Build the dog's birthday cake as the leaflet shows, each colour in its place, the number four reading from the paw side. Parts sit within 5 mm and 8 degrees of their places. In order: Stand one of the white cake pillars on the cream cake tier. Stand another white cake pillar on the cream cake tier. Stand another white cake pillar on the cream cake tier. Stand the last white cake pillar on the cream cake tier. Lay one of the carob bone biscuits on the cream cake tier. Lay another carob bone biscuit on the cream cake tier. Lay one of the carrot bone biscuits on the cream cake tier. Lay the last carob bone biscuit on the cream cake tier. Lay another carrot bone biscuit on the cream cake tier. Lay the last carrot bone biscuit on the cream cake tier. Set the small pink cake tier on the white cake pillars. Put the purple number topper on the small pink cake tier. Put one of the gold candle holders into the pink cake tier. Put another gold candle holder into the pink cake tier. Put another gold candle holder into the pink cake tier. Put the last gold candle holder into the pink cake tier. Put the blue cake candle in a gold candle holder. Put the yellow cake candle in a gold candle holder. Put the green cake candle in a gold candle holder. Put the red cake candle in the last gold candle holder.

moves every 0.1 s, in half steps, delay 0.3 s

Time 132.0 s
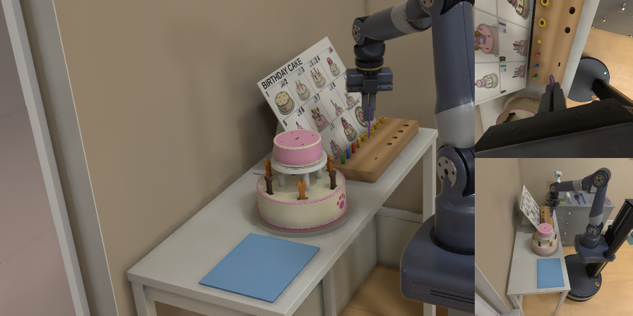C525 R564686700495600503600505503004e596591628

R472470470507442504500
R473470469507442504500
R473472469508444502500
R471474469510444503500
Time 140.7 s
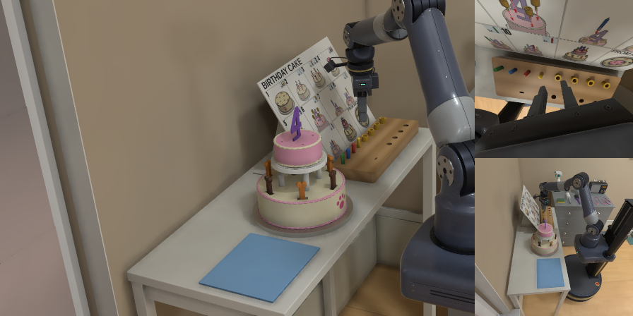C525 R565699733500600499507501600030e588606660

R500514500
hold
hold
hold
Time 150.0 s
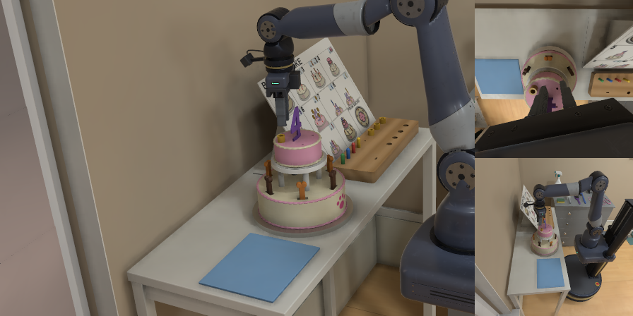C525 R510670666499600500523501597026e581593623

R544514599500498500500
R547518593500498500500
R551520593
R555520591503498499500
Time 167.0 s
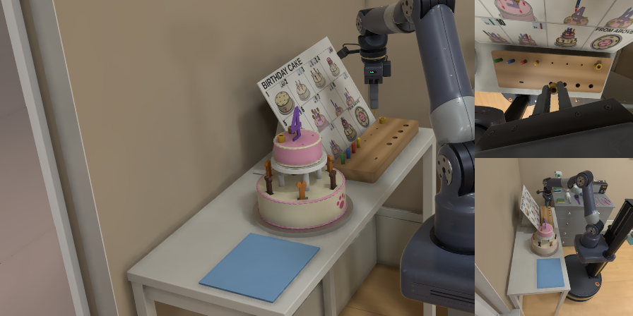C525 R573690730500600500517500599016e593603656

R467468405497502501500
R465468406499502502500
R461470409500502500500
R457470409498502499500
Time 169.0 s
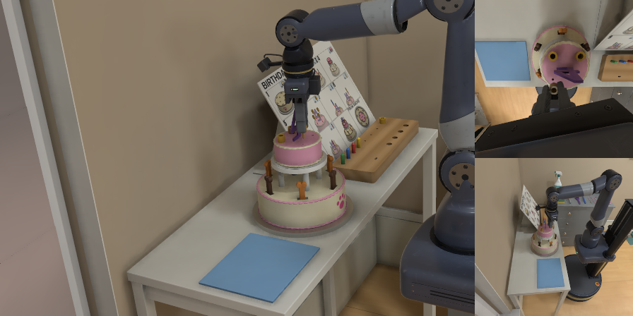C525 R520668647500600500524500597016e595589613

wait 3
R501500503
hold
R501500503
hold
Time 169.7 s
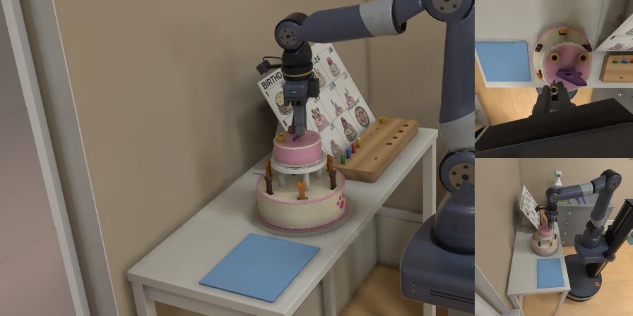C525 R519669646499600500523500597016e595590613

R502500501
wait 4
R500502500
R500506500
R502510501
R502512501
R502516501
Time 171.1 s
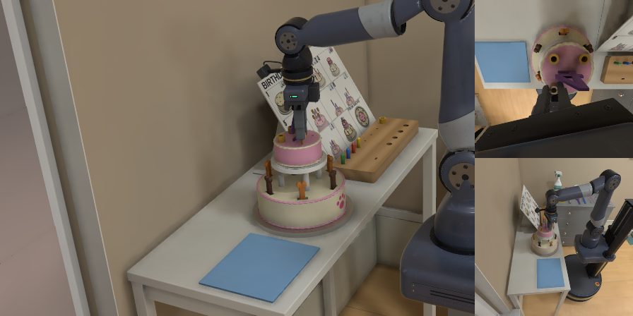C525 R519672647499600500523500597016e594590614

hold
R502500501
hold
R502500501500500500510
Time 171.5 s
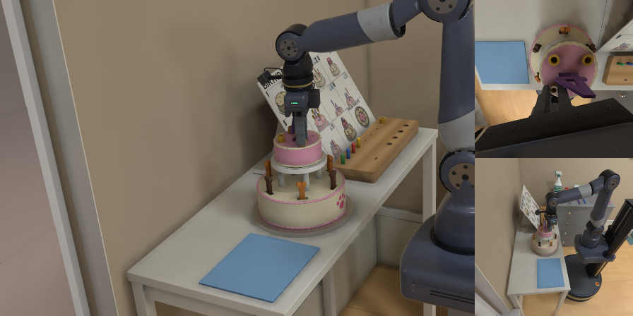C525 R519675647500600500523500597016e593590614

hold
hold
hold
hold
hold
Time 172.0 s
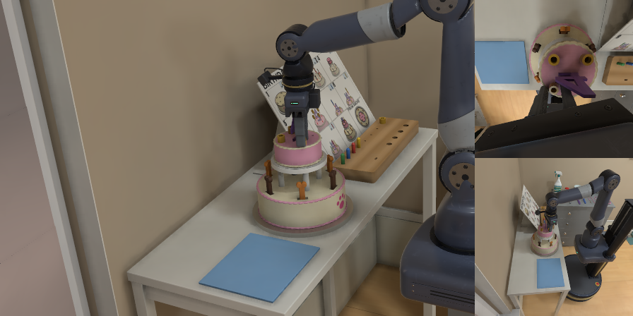C525 R519675647500600500523500597026e593590614

R502482501
R508466506
R530470520
R553482538
R569494555500498500500
R577504570
R578508580
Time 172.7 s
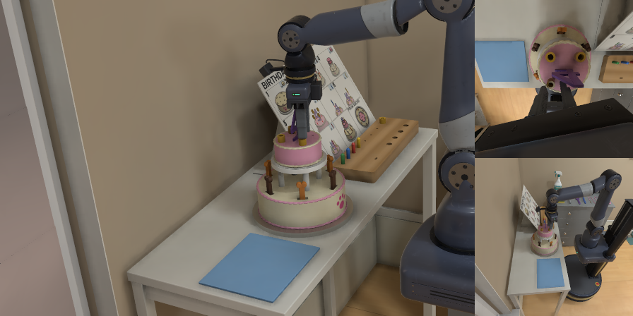C525 R522670649499600500523500597026e596589613

R574512584501498498500
R570514587
R565518589501498498500
R560518593
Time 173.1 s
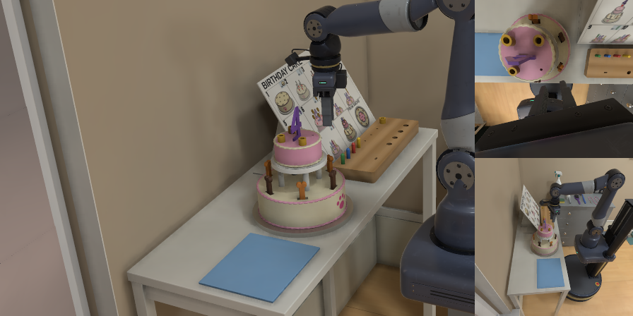C525 R538671663499600500523501597026e601589611

R559520597501498498500
R554522597
R550524597503498499500
R549526599503498499500
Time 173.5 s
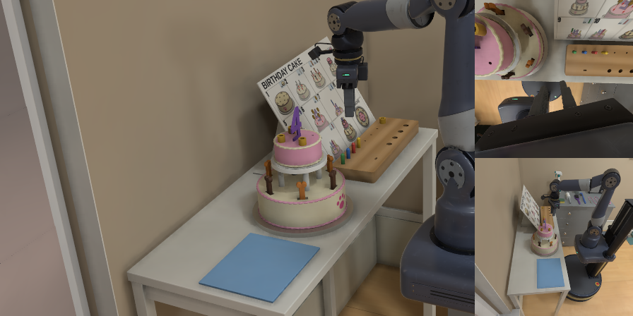C525 R552674682499600499521501598026e599589616

R546526600
R542528599501498498500
R539530600
R537532604500498500500
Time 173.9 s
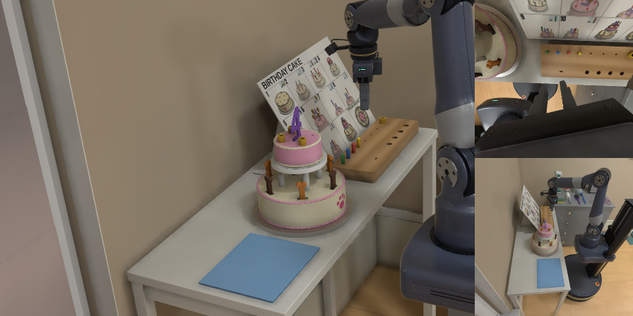C525 R564679703499600500520500598026e595592630

R535532603502498501500
R531538603503498499500
R528540599503498499500
R525546600
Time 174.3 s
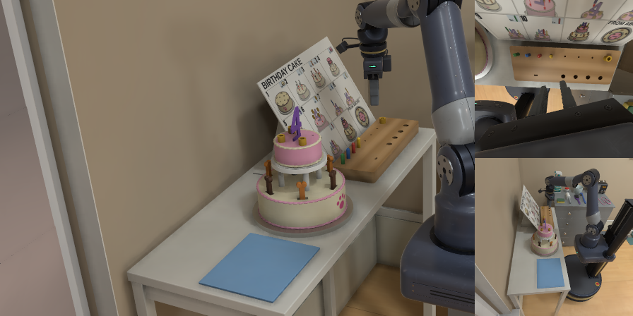C525 R573685725500600499518501598026e594598648

R524550595500498500500
R518558588
R513562576503498499500
R508558551
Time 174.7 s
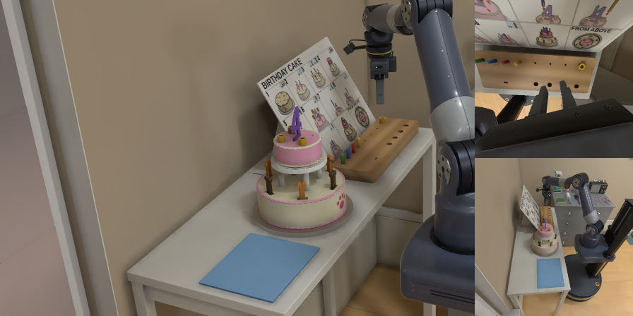C525 R580694747500600500517500599026e594610667

R503548526
R500530509
R499516502
R499506497
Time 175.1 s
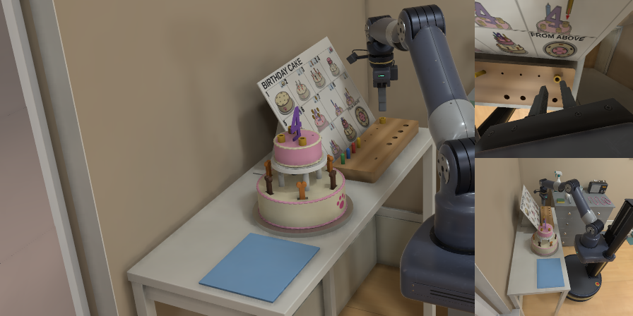C525 R583705762500600499516501599026e594626682

hold
hold
hold
hold
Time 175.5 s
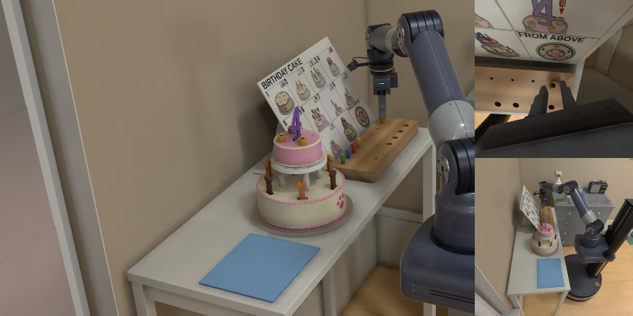C525 R583711764500600500516500599026e594629684

hold
hold
R500498496
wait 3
R501508498
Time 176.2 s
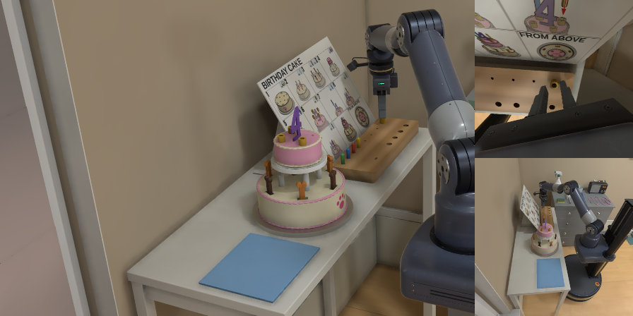C525 R583711764500600500516500599026e594628683

R502518496
R502518496
R501512498
R501508498
R501504498
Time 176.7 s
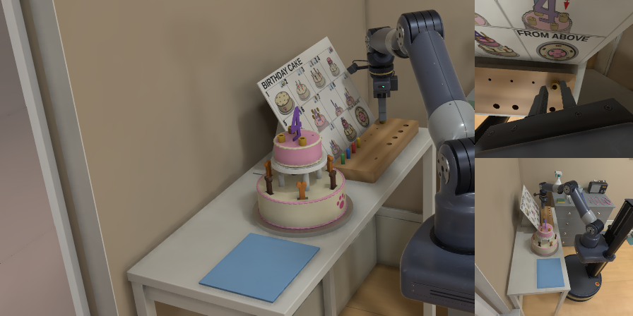C525 R583714763500600500516500599026e594629684

hold
R499500497500500500488
hold
R501500498
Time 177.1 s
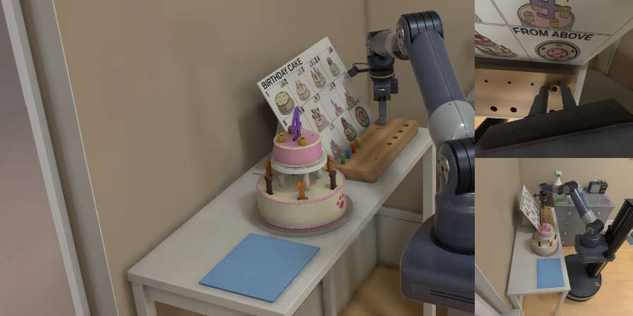C525 R583716763500600500516500599026e594629684

hold
hold
R499500497
hold
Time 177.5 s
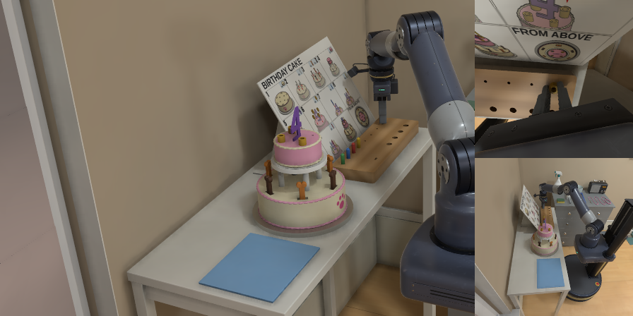C525 R583716764500600500516500599016e594629684

hold
R499478497
R498452495
R493426483
R485416468
R473420448500502500500
R465430431
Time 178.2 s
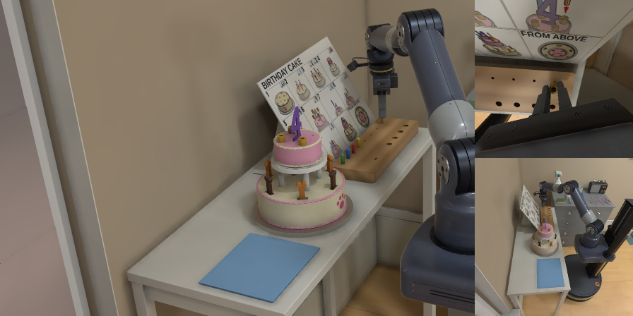C525 R583710763500600500516500599016e594628683

R458436418499502502500
R457444416
R455452412500502500500
R453458411
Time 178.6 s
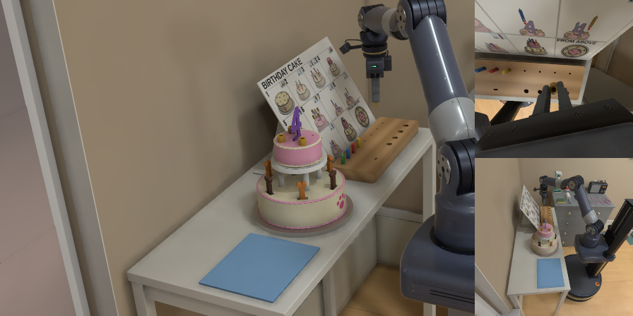C525 R576693751500600500517500599016e592615672

R454460409498502499500
R455464408
R453468407499502502500
R451470406499502502500
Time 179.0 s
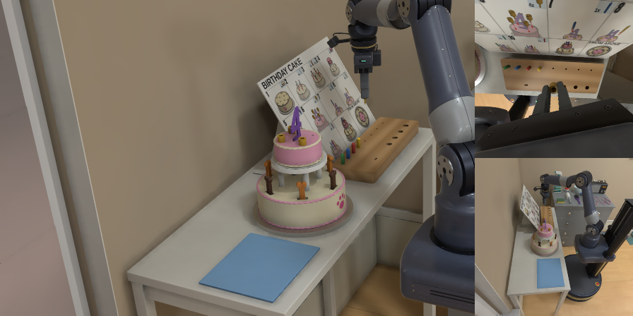C525 R567684734500600501518499598016e590603656

R451470406
R451472406498502499500
R452476409
R452476409499502502500
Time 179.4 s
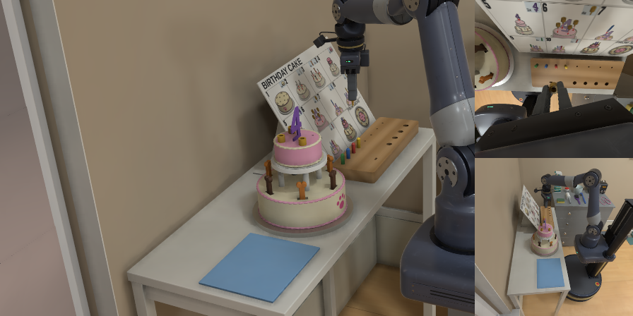C525 R557677714500600501519499598016e590595640

R451478406499502502500
R451480406
R449480405497502501500
R449482405
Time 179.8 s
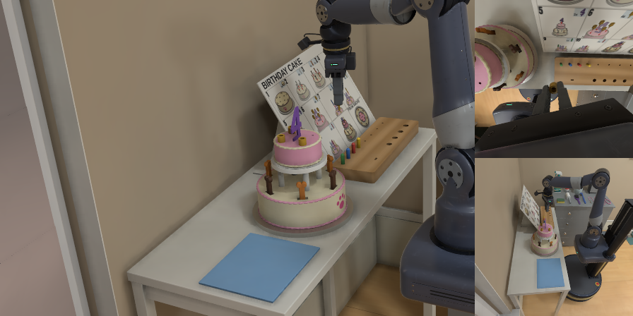C525 R544671691500600501521499598016e592591626

R452488409500502500500
R454492414500502500500
R467502436
R480508461
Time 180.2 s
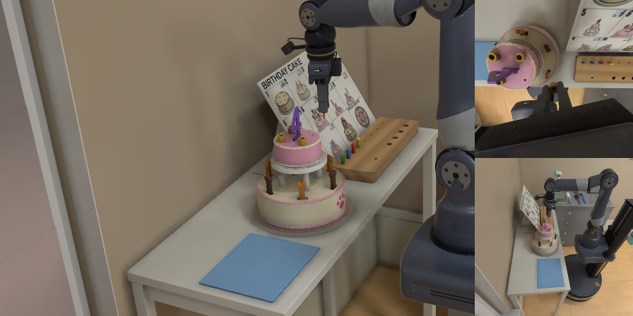C525 R533667671500600501522500597016e595590617

R489512481
R496512496
hold
hold
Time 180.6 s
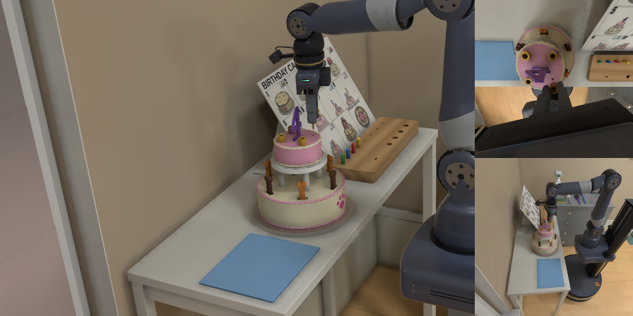C525 R527667659500600501523499597016e596589614

hold
hold
hold
R501500503
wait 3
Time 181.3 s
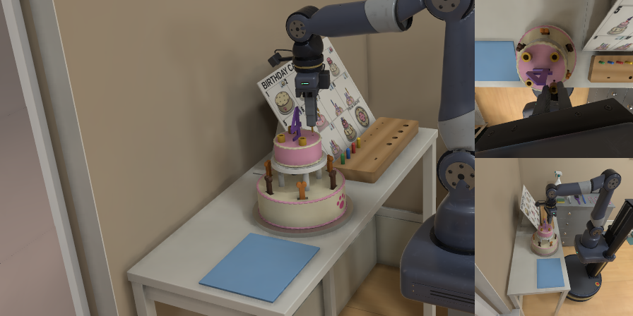C525 R526669658500600500523500597016e596589614

R502500501
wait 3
R502502501
R502506501499500502500
R500510500
R500512500
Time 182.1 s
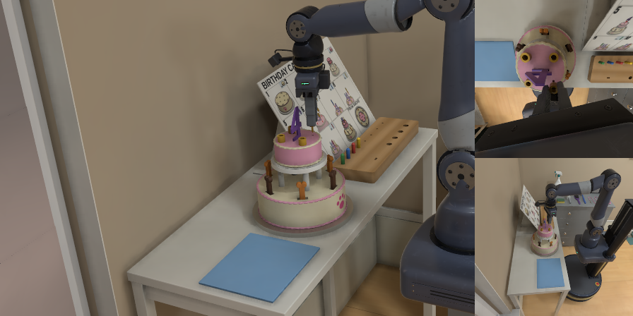C525 R526669658500600500523500597016e596589614

R500516500
R502520501
R502520501
R502514501
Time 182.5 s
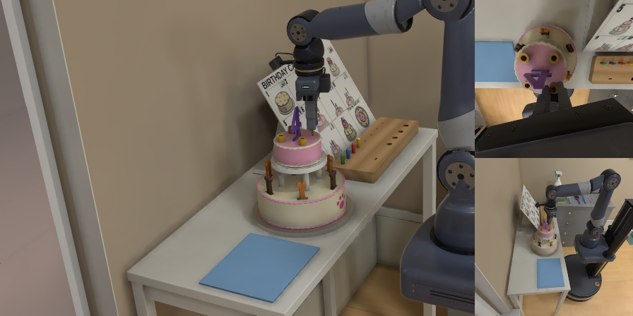C525 R526671658499600500523500597016e596590615

R500508500
hold
hold
hold
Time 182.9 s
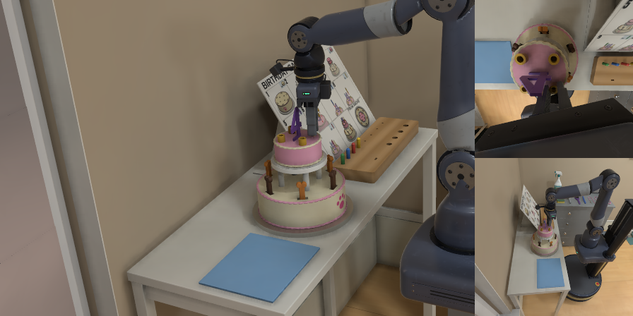C525 R526675658499600500523500597016e595590615

R502500501500500500510
hold
hold
hold
hold
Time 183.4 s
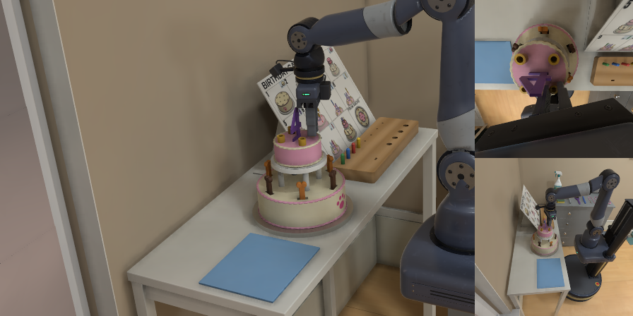C525 R526675658499600500523500597021e594590615

hold
R502482501
R502466505
R512468522
R522482540500500500496
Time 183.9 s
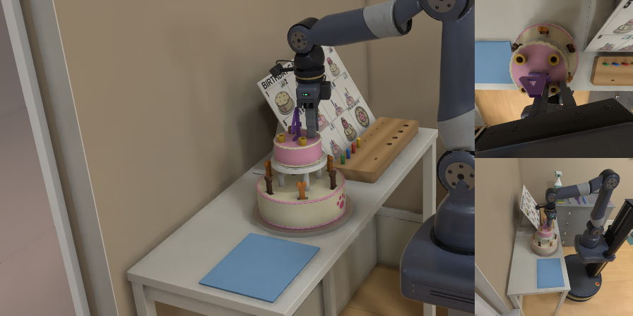C525 R526675658499600500523500597026e594590615

R533498564500502500500
R539512578
R543524584
R543530587
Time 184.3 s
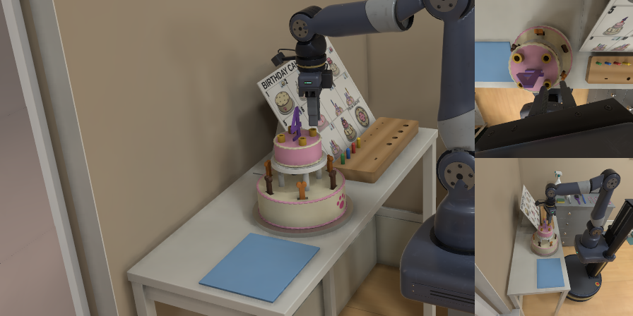C525 R529670663499600500523500597022e596590615

R541538583501502498500
R538542580
R539550578
R536556574
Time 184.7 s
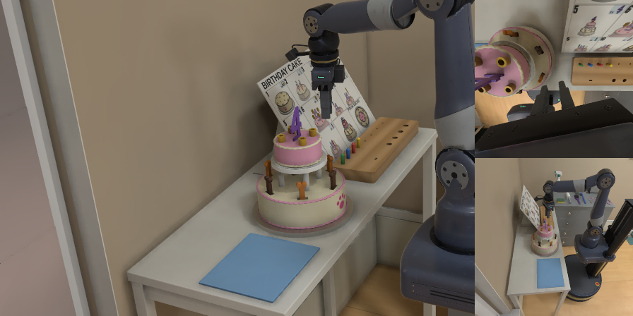C525 R538674681499600499524501597022e593590622

R533564568
R529572562
R523576548501502498500
R518574531
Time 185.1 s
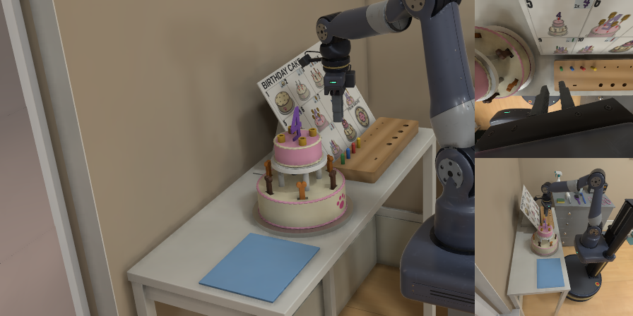C525 R546685698499600499525501597022e589593633

R508558515
R504540506
R502524501
R500512500
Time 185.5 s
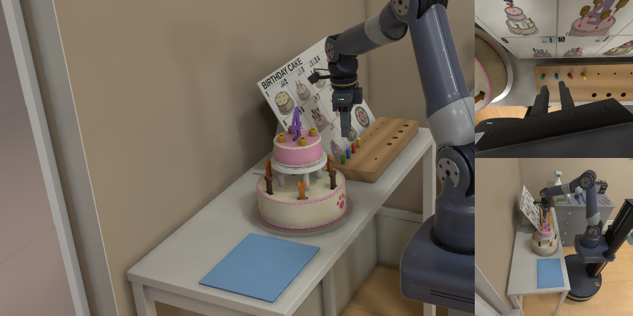C525 R551699708500600499525501597022e585598645

hold
hold
hold
R501500498
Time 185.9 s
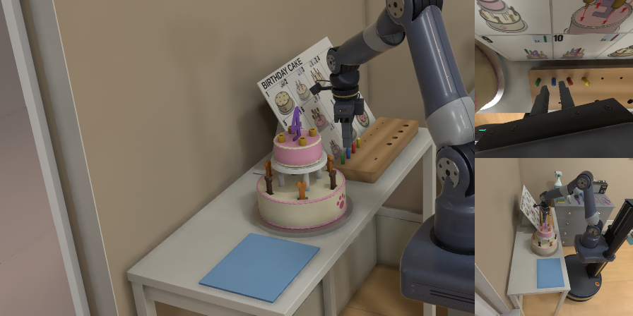C525 R552707709500600500525500597022e584600648

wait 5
R501498498
hold
hold
hold
R501518498
R503536499502500501500
R503536499
R500524500
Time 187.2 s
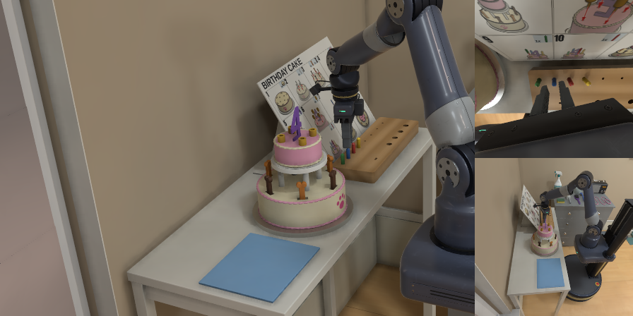C525 R551708709500600500525500597022e584600648

R500516500
R501508498
hold
R500500500
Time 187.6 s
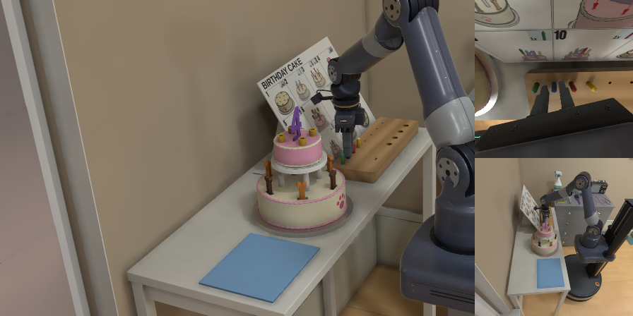C525 R552714709500600500525500597022e582602651

R500500500500500500486
hold
hold
hold
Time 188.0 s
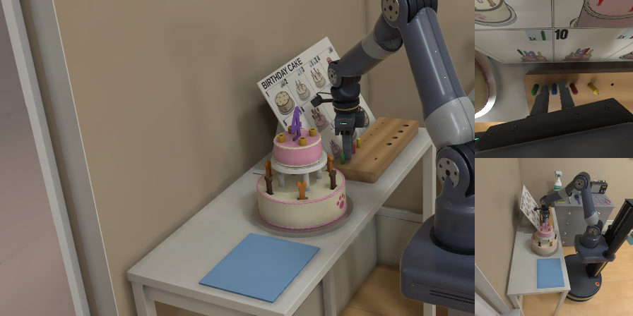C525 R551716709500600500525500597022e582603652

hold
hold
R500476500
R498450499
R489424499
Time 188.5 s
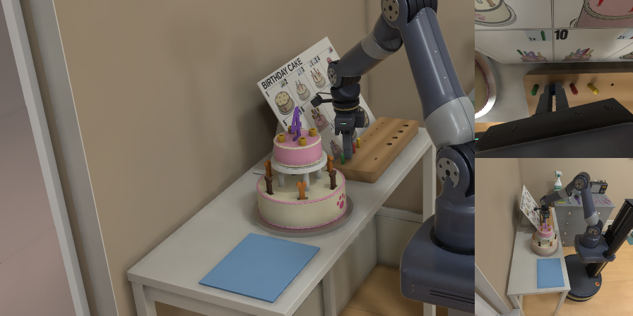C525 R551716709500600500525500597009e582603652

R475410496
R455408491
R439416483
R429424476
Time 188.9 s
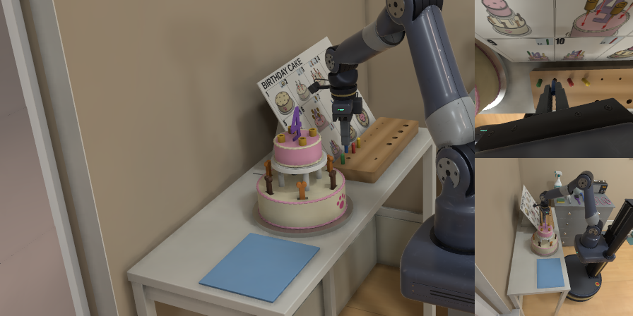C525 R550704709500600501526499597009e584600647

R427432467498498499500
R426436456
R428442448
R431444436
